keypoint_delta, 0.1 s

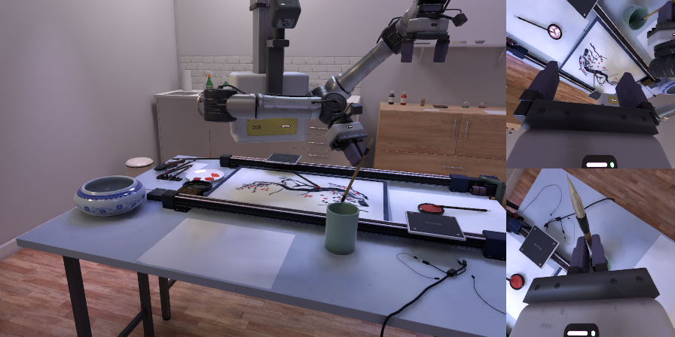R 284 272 929, 32 68 -66, -90 1 -43, 9. L 484 13 1067, 0 100 0, -98 0 -20, 94. Base. Camera 1333, 0 31 95, 100 0 0

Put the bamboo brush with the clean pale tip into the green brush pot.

R506501505493499496509498503 L500500500499500499499500499 B500500500
